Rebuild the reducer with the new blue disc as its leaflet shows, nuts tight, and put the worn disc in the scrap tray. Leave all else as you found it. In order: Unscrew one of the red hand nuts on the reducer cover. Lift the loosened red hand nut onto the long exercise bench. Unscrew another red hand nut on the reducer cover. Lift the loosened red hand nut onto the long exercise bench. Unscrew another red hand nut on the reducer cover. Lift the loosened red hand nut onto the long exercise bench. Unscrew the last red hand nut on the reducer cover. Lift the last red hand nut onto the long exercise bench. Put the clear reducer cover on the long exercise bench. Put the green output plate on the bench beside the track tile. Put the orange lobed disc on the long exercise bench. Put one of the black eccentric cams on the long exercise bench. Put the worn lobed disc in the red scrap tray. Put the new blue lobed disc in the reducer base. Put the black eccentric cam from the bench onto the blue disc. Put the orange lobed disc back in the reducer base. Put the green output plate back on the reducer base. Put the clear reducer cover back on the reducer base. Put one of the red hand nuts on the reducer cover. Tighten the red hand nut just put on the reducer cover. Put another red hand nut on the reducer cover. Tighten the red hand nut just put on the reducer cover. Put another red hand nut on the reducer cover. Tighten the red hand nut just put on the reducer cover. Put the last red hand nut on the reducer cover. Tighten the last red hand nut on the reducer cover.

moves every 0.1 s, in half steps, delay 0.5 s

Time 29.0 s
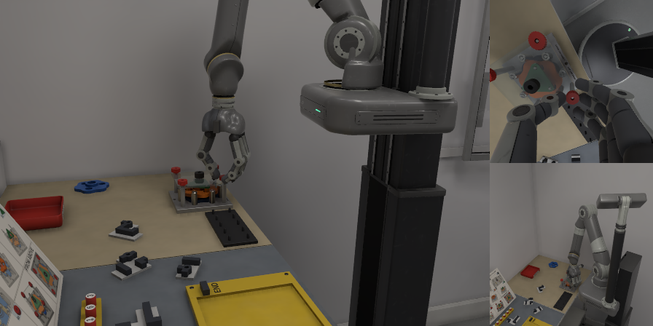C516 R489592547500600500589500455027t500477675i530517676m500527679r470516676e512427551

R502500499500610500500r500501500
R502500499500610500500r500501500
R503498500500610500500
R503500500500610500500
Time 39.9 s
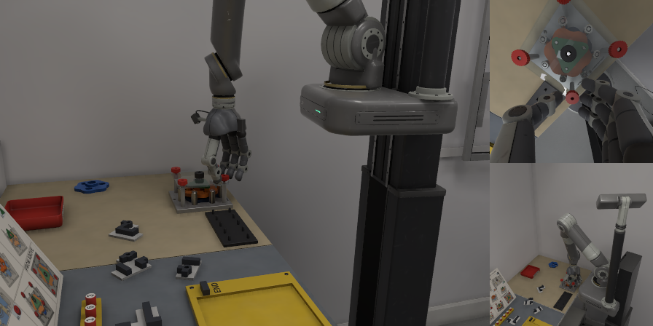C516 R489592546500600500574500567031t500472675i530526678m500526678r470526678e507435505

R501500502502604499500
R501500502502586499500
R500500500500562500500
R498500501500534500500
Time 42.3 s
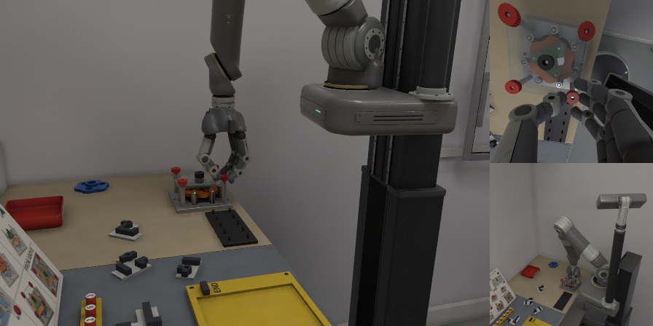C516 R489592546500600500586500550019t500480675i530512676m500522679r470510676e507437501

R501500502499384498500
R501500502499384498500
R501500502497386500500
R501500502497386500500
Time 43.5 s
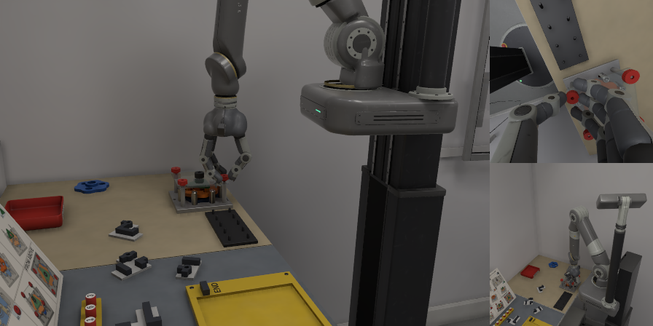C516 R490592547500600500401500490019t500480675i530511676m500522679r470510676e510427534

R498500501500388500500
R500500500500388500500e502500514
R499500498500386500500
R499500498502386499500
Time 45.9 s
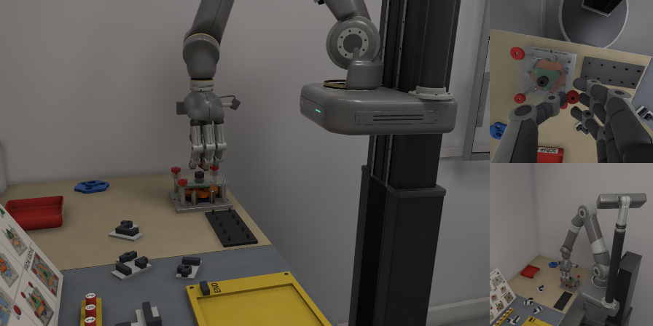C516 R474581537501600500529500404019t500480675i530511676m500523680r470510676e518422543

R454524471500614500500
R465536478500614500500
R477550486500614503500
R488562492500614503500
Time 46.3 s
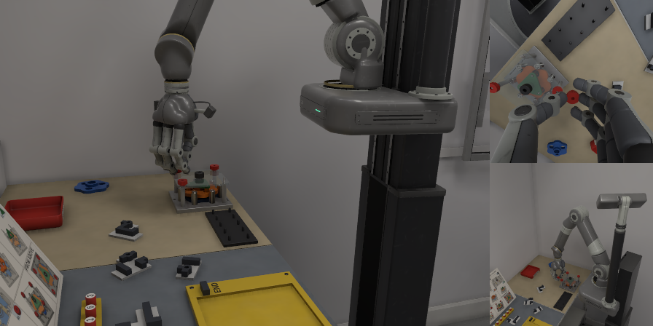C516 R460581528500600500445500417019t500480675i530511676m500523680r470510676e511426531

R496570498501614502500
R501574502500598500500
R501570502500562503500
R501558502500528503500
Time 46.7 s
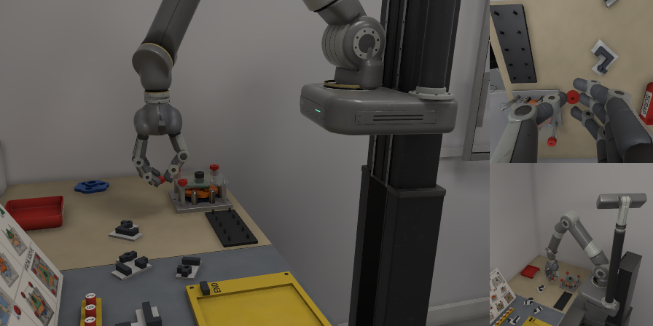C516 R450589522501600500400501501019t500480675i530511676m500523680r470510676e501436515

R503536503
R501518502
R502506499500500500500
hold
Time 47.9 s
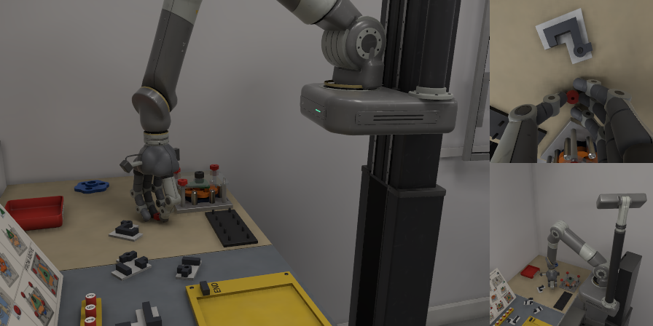C516 R450610521500600500427500568020t500480676i530511676m500523680r470510676e490452508

R501422502500506500500t500494500i500510501m500502499r500512501
R505412506500534500500t500497500i500507501m500500499r500508501
R510414512500566500500m500499499
R513436518502592499500r500502501
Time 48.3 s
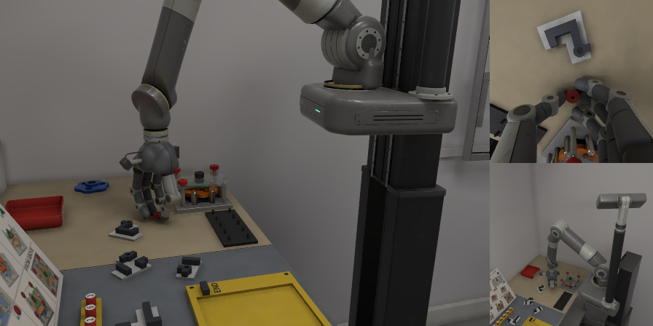C516 R449607521500600500427500568027t500476675i530516676m500527679r470515676e492449507

R516460521500608497500
R514478522499616498500e521508450
R515486524500616500500e515516450
R517492522502614499500
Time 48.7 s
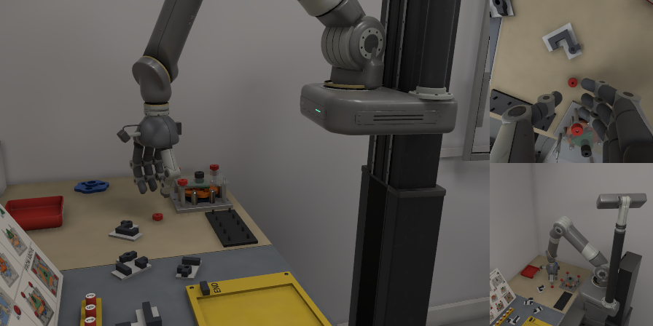C516 R450591522499600500440500580034t500471675i530526677m500528678r470526677e500440506

R517498522502616499500
R517500522502616499500
R515500524500614500500
R515502524500614500500
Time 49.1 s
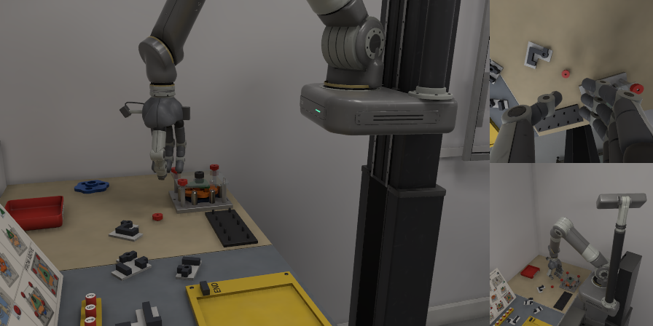C516 R454582528500600499529501596034t500471675i530527678m500528678r470527678e509438495

R517506522502614499500
R516512521502614499500
R516520521500610500500
R512536516500580500500
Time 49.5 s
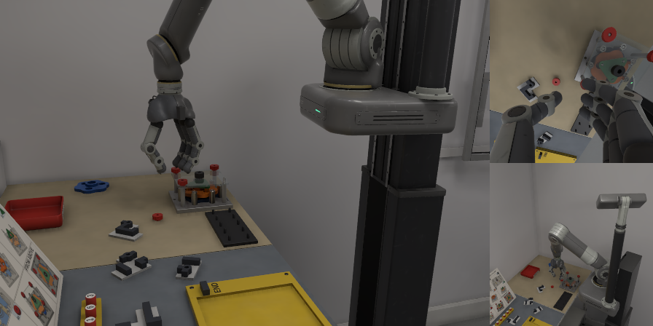C516 R458581533500600500593500537034t500471675i530527678m500528678r470527678e510444484

R506548510500546500500
R503540503500520500500
R501522502
R501510502
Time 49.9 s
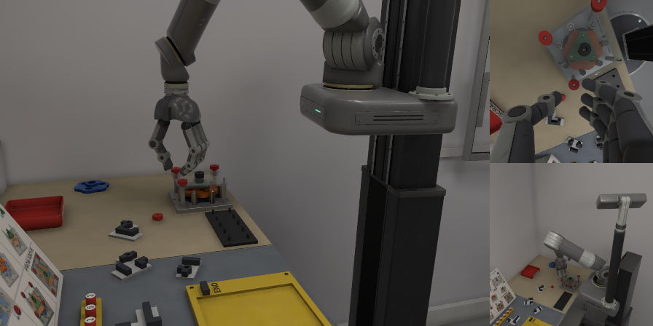C516 R461584537500600500588500453034t500471675i530527678m500528678r470527678e508455475

hold
hold
hold
R500498500500498500500t500503500i500496500m500496500r500495500
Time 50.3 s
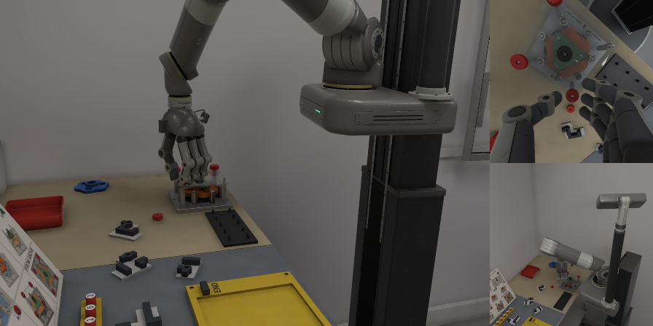C516 R462592538500600500576500435034t500471675i530527678m500528678r470527678e504463473

R500498500500496500500t500511500i500489500m500488500r500488500
R500500500500494500500i500489500r500488500
R500500500500488500500t500511500i500490500m500493500r500494499
R498500501500472500500t500499500i500495500m500502499r500495499
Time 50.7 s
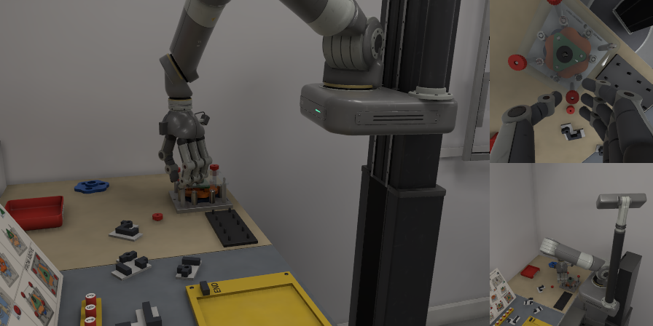C516 R462593539500600500576500435034t500471675i530527678m500528678r470527678e504463473

R498502501500450500500t500502499i500500499m500495499r500498500
R499500498500422500500t500507497i500499499m500492497r500496499
R499500498500400500500t500512495i500497498m500489497r500495498
R499500498500392500500t500513495i500496499m500489497r500495498
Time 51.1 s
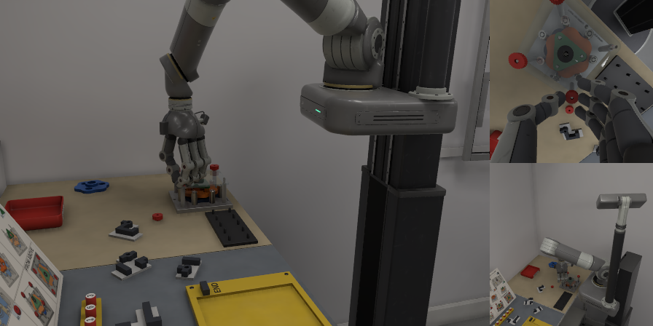C516 R462592538500600500579500438021t500478676i530518678m500522679r470517678e504463473

R502500499500390500500i500496499m500488497
R502500499500388500500
R503500500500386500500m500487496
R503500500500384500500r500499500
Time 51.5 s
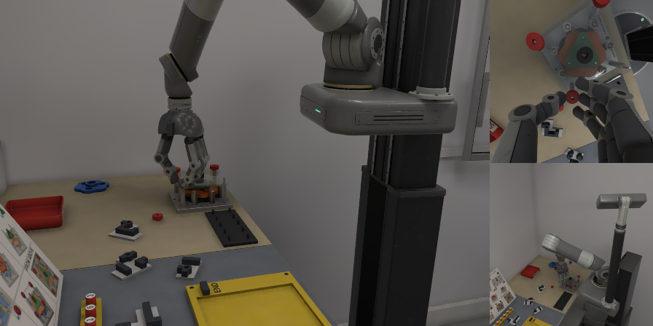C516 R462592538500600500598500481021t500479676i530515677m500523679r470514677e503458477

R503500500500384500500
R503500500498384501500
R501500502497384500500
R503500503499384498500
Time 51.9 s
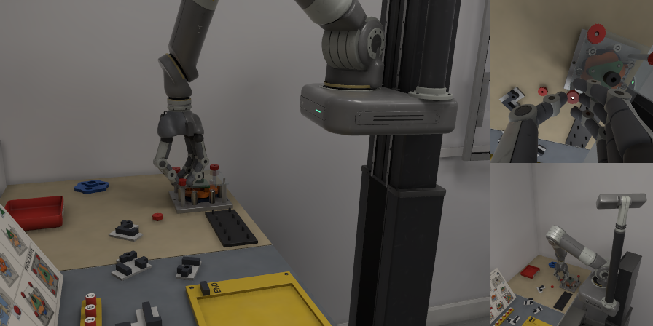C516 R462592538500600500571500570019t500481675i530511676m500523679r470510676e503447490

R501500502500386500500
R500500503500386500500
R501500504500384500500
R500500503500384500500
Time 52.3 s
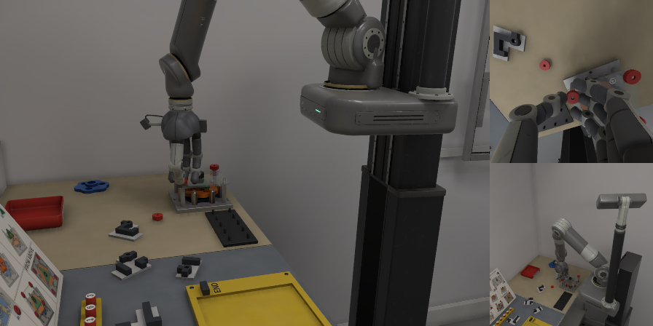C516 R462592538500600500501500600019t500481675i530511676m500523679r470509676e502441500

R500500503499384498500e498490547
R498500504499384498500
R497500503499386498500
R497500503500386500500
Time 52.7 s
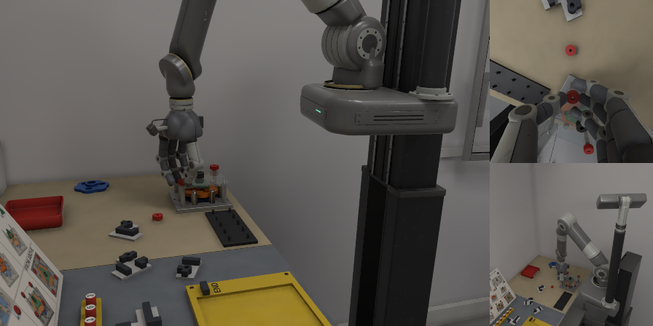C516 R463592538500600500416500555019t500481675i530511676m500523679r470509676e502435516

R497500503500384500500
R498500501500384500500
R497500500499384498500
R497500500499384498500
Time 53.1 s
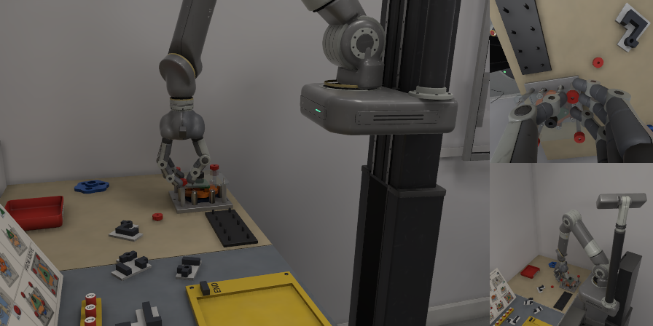C516 R463592538500600500405500470019t500480675i530511676m500523679r470509676e502433527

R497500500500384500500
R497500500500386500500e501502531
R499500498500386500500
R499500498500386500500
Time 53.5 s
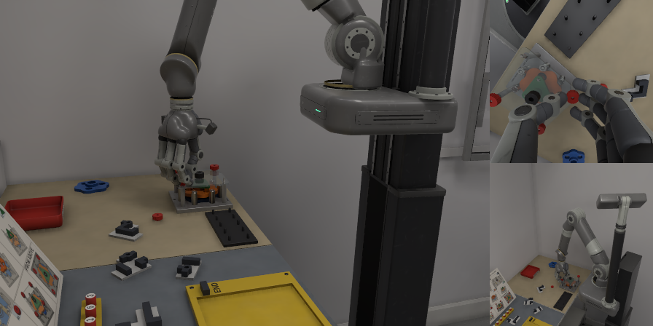C516 R462592539500600500464500407019t500481675i530510676m500523679r470509676e502433537

R499500498500384500500
R500500497500384500500
R500500497500388500500
R502500499500410500500
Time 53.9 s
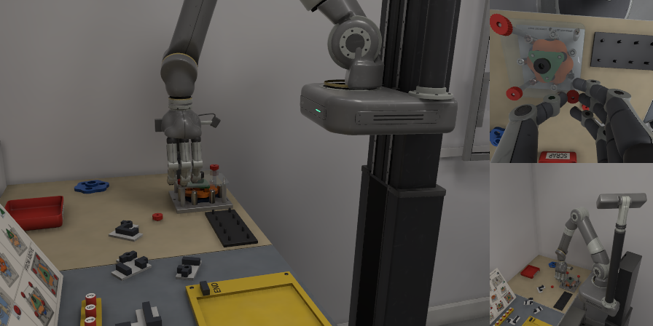C516 R462592539500600500540500408019t500481675i530510676m500523679r470509676e502433543

R502500499500438500500e502508533
R500500500500468500500
hold
hold
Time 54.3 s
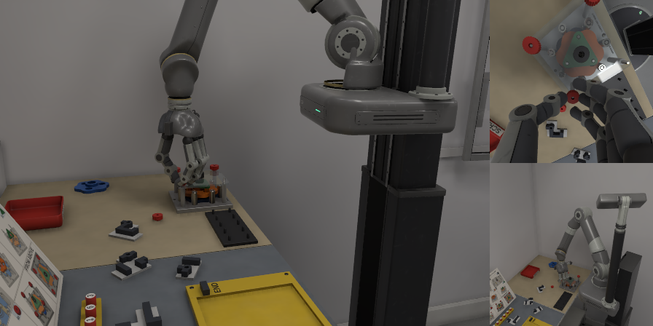C516 R462592538500600500599500484019t500481675i530510676m500523679r470509676e503435554

Rt500509497m500488497
R501500502500506500500t500504499m500495499
R501500502500514500500t500499500m500501500
R501500502500528500500t500498500i500502500m500502500r500502500
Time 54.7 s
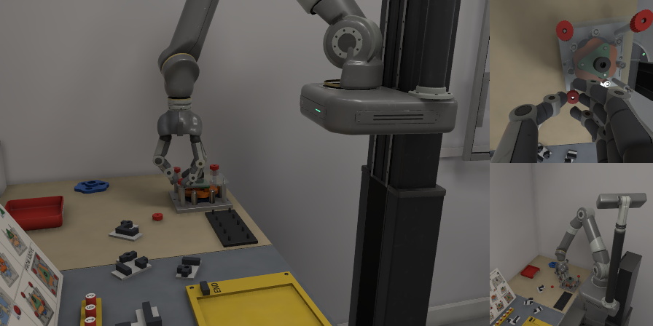C516 R462592538500600500599500513019t500481675i530510676m500523679r470509676e503436558

R501502502500562500500t500497500i500504500m500503500r500504500
R501502502500596500500t500496500i500505500m500504500r500505500
R500500500500610500500t500493500i500511501m500504499r500513501
R501498502500610500500t500493500i500511502m500500499r500513502
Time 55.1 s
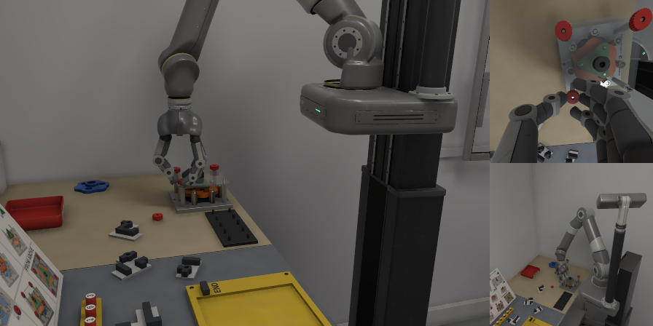C516 R462592538500600500599500510020t500480675i530510676m500523679r470509676e503436558

R501498502500610500500t500496500i500509502
R501500502500610500500i500505501r500506501
R503500500500610500500
R502500499500610500500i500502500
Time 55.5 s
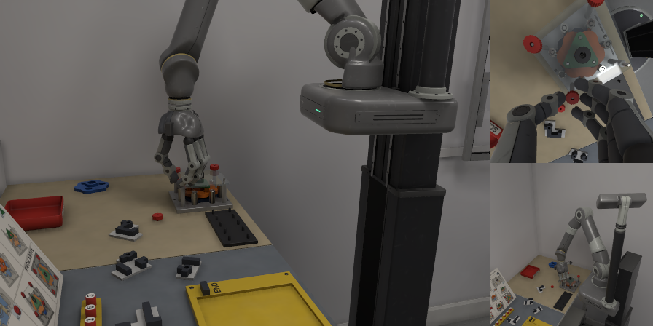C516 R462592539500600500585500447029t500476676i530516676m500528679r470515676e503434552

R502500499500610500500
R501500502502610499500
R503500500502610499500e499500450
R502500499500610500500
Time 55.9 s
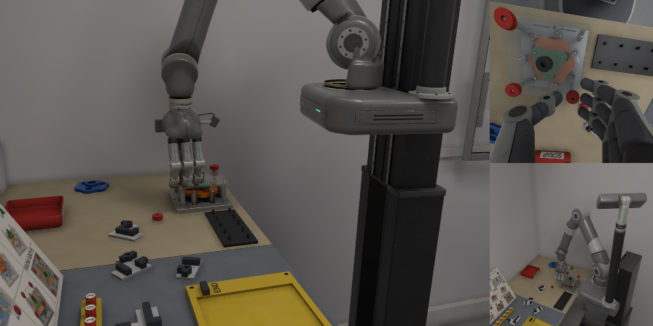C516 R462592539500600500526500404032t500472676i530525678m500527678r470525678e503433546

R500500497500610500500
R502500499500610500500
R500500497500610500500
R500500497500610500500
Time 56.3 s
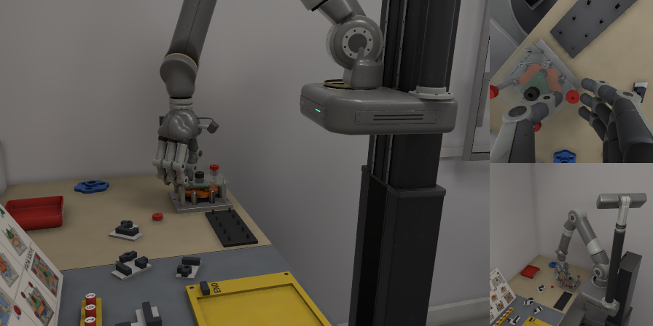C516 R462592539500600500444500417032t500472676i530526678m500527678r470526678e502433538

R500500497500610500500
R499500498502610499500
R499500498502608499500
R499500498500608500500
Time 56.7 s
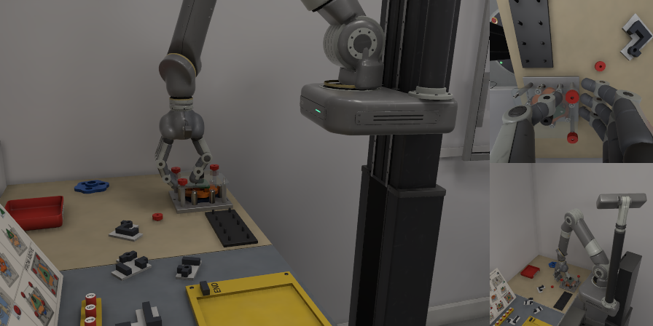C516 R463592538500600500401500488032t500472676i530526678m500527678r470526678e502433529

R500500500501610502500e501516441
R498500501501610502500
R499500498500610500500
R497500500500610500500
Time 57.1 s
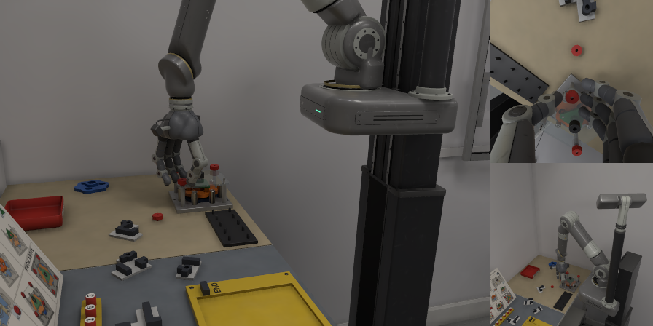C516 R462592538501600500433501574032t500472676i530526678m500527678r470526678e502435516

R498500501502610499500
R498500501502610499500
R497500500500610500500
R498502501501610502500
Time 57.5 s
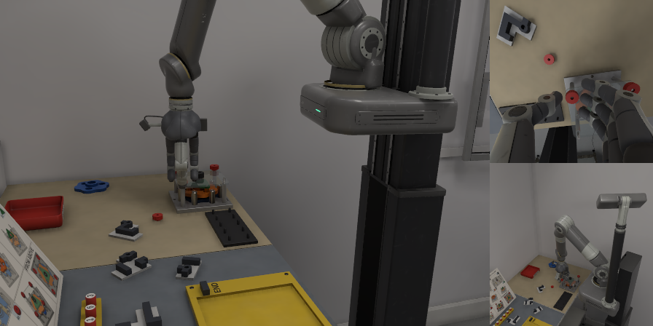C516 R462592538500600500501500600032t500472676i530526678m500527678r470526678e502438507

R500502503501610502500
R501500502500610500500
R501500502500610500500
R500500503500604500500
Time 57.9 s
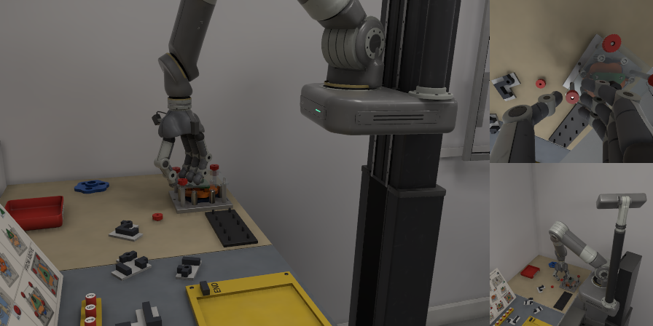C516 R462592538500600500582500557032t500472676i530526678m500527678r470526678e502446491

R501500502500582500500
R501500502500556500500
R501500502500528500500
hold
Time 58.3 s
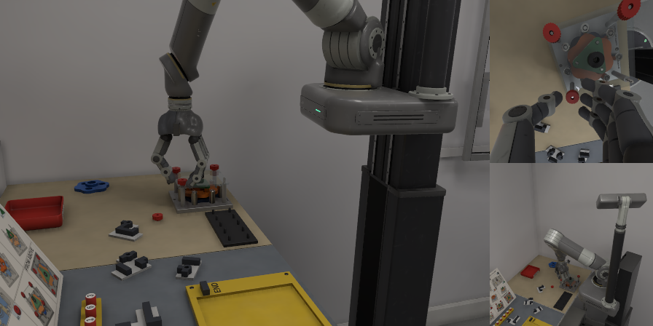C516 R462592538500600500597500475032t500472676i530526678m500527678r470526678e503455480

hold
R500502500500496500500t500504500i500496500m500495500r500496500
R500500500500494500500t500511500i500489500m500488500r500489500
R500500500500494500500t500511500i500489500m500488500r500489500
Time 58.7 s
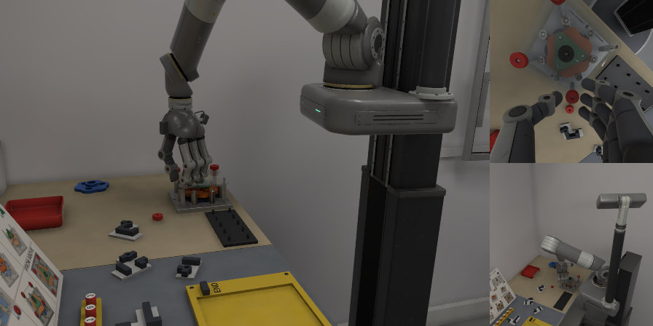C516 R462592539500600500576500435032t500472676i530526678m500527678r470526678e504460475

R500500500500490500500t500499500i500501500m500499499r500501500
R498500501500472500500t500500498i500503499m500498497r500503499
R498500501500450500500t500505497i500502499m500496497r500502499
R500500500500422500500t500509496i500497498m500493497r500497498
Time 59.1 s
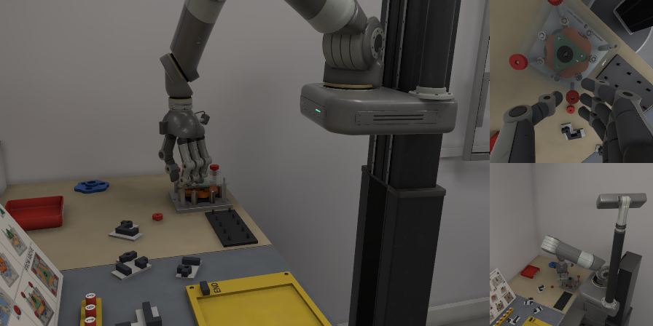C516 R462592539500600500577500437026t500475676i530523678m500524679r470522678e504460475

R500500500500400500500i500497499m500493498r500497499
R500498500500390500500t500509497i500496499m500491498r500496499
R502498499500390500500
R502498499500388500500
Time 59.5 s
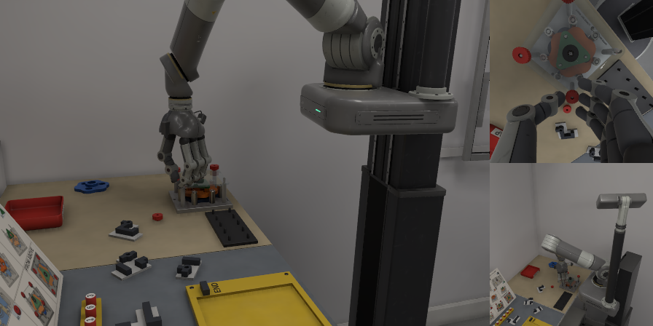C516 R462592538500600500589500455022t500478675i530521677m500523678r470520677e503457478

R503498500500386500500m500490497
R503498500500384500500i500499500r500499500
R501498502500384500500
R501500502500384500500i500499500
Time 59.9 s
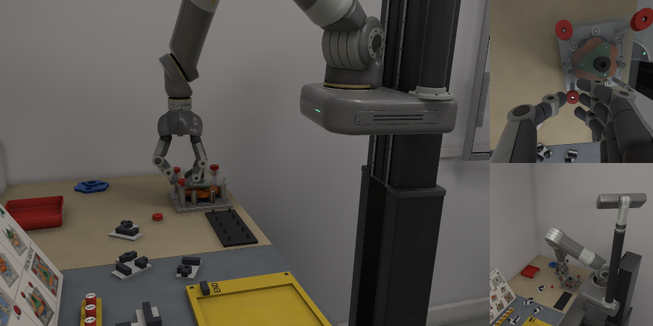C516 R462592538500600500597500523020t500480674i530517676m500523678r470517676e503451485

R501500502500384500500m500490497r500499500
R501498502500384500500
R501498502500384500500
R500500503499386498500
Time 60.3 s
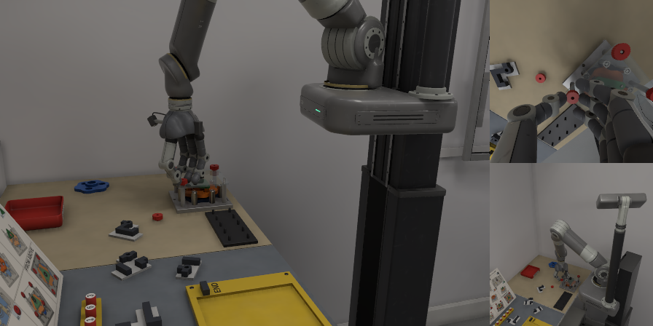C516 R462592538500600500534500594020t500480674i530515676m500523678r470515676e502441500

R500500503499386498500t500509497
R500498503500384500500
R500500503500384500500
R498500501499386498500m500489497
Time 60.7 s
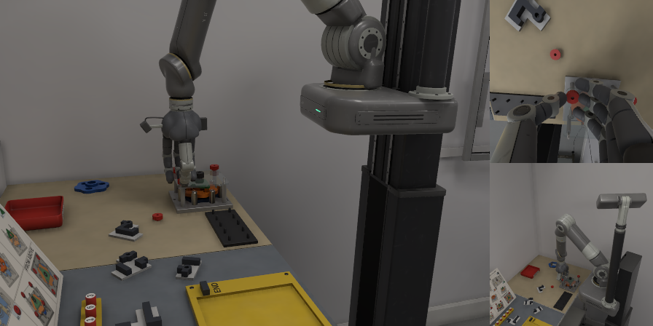C516 R463592538500600501458499591020t500480674i530515676m500523678r470514676e502437509

R498500501499386498500i500499500
R498500501500384500500e501496541
R498500501500384500500
R498500501499384498500
